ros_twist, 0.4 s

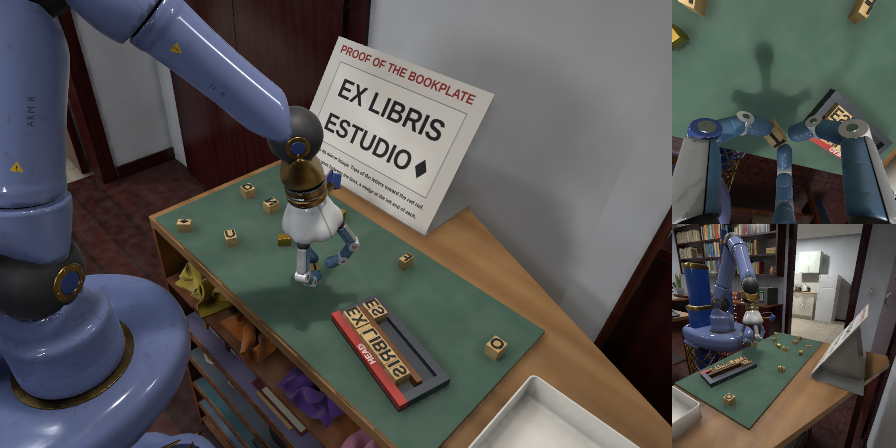R 428 -99 79, 14 -8 -99, -4 -100 7, 23, tips 0 -23 133, 12 7 129, -19 11 133. Base. Camera 55 -555 642, 51 59 -62, 77 -64 4

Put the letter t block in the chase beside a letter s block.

twist: {linear: {x: 0.060, y: -0.200, z: -0.005}, angular: {x: -0.02, y: 0.00, z: -1.94}}
gripper: {position: 0.007}
thumb: {thumb_x: 0.000, thumb_y: 0.000, thumb_z: 0.000}
index: {index_x: -0.003, index_y: -0.002, index_z: -0.002}
middle: {middle_x: 0.000, middle_y: -0.002, middle_z: 0.000}
cmd_vel: {linear: {x: 0.000, y: 0.000}, angular: {z: 0.000}}
